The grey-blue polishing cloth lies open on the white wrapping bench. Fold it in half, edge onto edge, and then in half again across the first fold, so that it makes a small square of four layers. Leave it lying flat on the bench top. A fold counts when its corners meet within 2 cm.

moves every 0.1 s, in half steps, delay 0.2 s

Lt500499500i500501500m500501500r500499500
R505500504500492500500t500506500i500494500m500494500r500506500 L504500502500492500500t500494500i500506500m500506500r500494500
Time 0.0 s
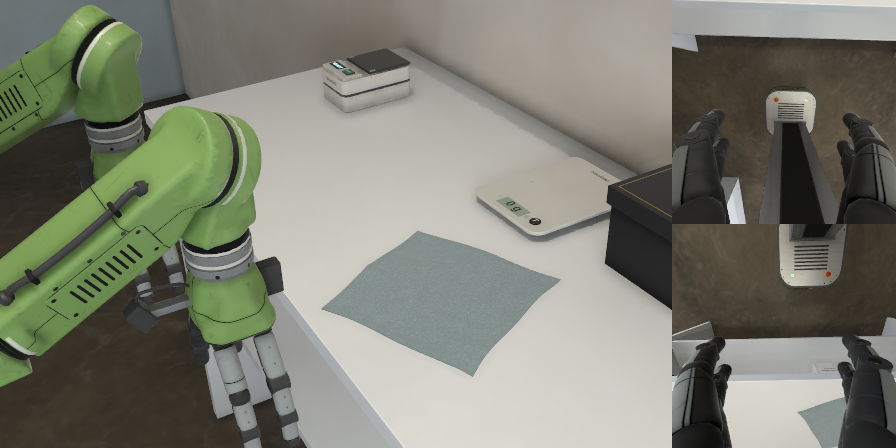C531 R463638403500600500456500590126t518426647i518574647m482574647r482426647e398601371 L429633459500600500544500410126t518574647i518426647m482426647r482574647e357597463

R514500511500480500500t500512500i500489500m500489500r500511500 L513500506500480500500t500488500i500512500m500512500r500488500
R523498520500472500500i500489500m500489500r500511500 L522500511500472500500t500488500i500512500m500512500r500488500
R528498525500468500500t500509499i500489499m500489499r500511499 L527500513500468500500t500491500i500511500m500511500r500489500
R532498527500466500500t500506500i500489500m500489500r500511500 L531500513500466500500t500494500i500511500m500511500r500489500
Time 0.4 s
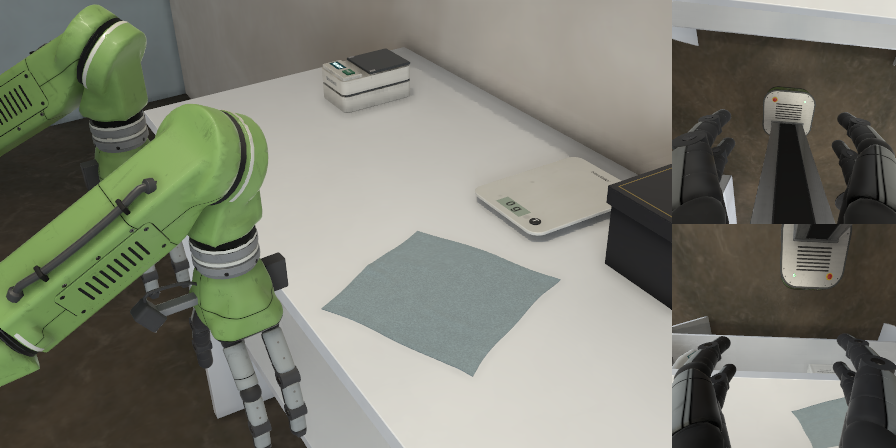C531 R465638405500600500448500585115t518435647i518566647m482566647r482434647e400601371 L430633460500600500552500415115t518565647i518435647m482435647r482565647e358597463

R533496527501466498500t500506500i500489500m500489500r500511500 L533500514500466500500t500495500i500511500m500511500r500489500
R536494531501466498500t500506500i500488500m500488500r500512500 L534498517501466498500t500495500i500511500m500511500r500489500
R538494532501466498500t500506500i500489500m500489500r500511500 L534496517501466498500t500494500i500511500m500511500r500489500
R539494535500464500500t500507500i500489500m500489500r500511500 L539496517501464498500t500493500i500511500m500511500r500489500
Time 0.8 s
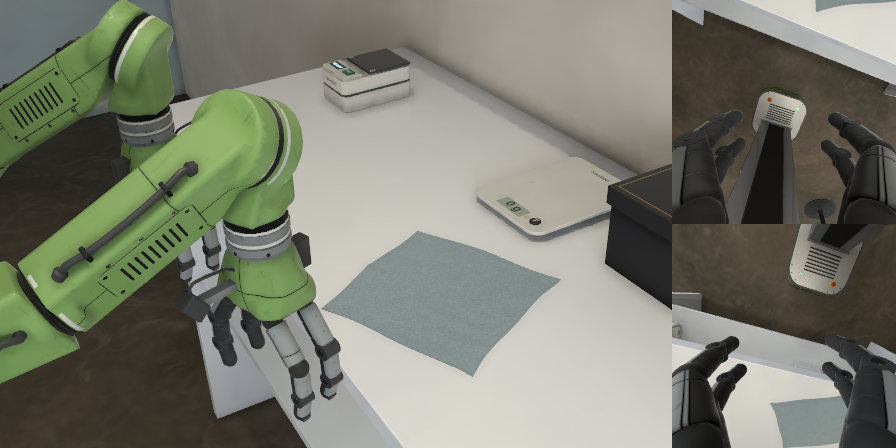C531 R473637412500600500427500568091t518444647i518551647m482551647r482449647e409599376 L438633463500600500573500432091t518556647i518449647m482449647r482551647e366598463

R542492536501464498500t500508500i500488500m500488500r500512500e549494528 L540496517500464500500t500492500i500511500m500511500r500489500
R544490537501464498500t500509500i500488500m500488500r500512500e548496530 L542494518500464500500t500491500i500512500m500512500r500488500
R546488538503462499500t500509500i500488500m500488500r500512500 L544494519501462498500t500491500i500512500m500512500r500488500
R546488538503462499500t500509500i500488500m500488500r500512500 L543492521501462498500t500491500i500512500m500512500r500488500
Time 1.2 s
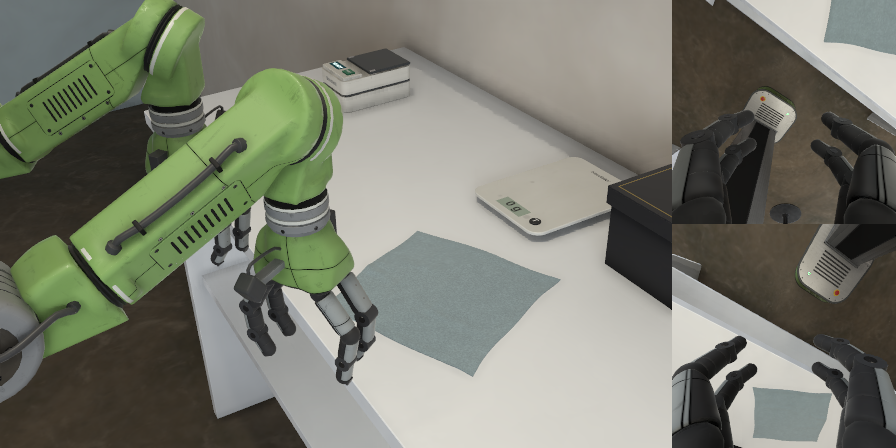C531 R482636419500600499412500547068t518453647i518538647m482538647r482462647e419597382 L447632467499600500588501453069t518547647i518462647m482462647r482538647e375597464

R546486538501462498500t500510500i500488500m500488500r500512500 L543492521501462498500t500490500i500512500m500512500r500488500
R545484540501462498500t500512500i500489500m500489500r500511500 L544490519501462498500t500488500i500511500m500511500r500489500
R547484541501462498500t500512500i500494500m500494500r500506500 L546490520501462498500t500488500i500506500m500506500r500494500
R547484541501462498500t500512500i500496500m500496500r500504500 L546488520501462498500t500487500i500504500m500504500r500496500
